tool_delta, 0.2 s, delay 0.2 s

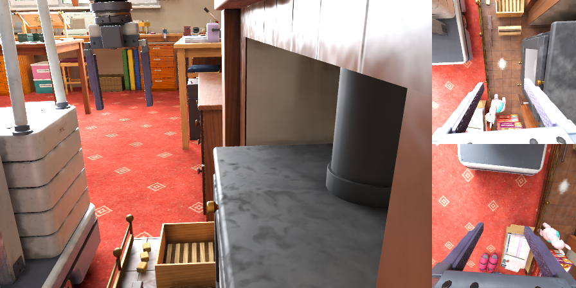R -688 204 363, 0 100 0, 100 0 4, 80. L -174 137 649, 4 100 -1, 99 -3 10, 80. Camera 896, -1 33 95, 100 2 0

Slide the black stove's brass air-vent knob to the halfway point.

R500500500 L480508532479493469500
